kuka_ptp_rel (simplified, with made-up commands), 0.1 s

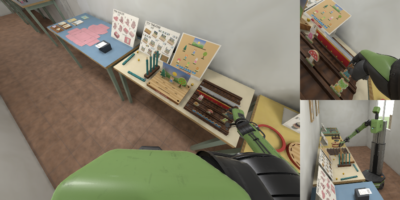R joints -21 54 79 -13 61, 416 -565 858, 29 -17 -94, 88 -33 33, 0, tips 20 58 115, 22 71 127, 3 64 128, -9 33 67. Torso joints 808. Base. Camera 117 2 1547, 51 2 -86, 3 -100 0

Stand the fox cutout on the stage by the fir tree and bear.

PTP_REL {A1 -0.47, A2 0.45, A3 0.54, A4 -0.26, A5 0.57}
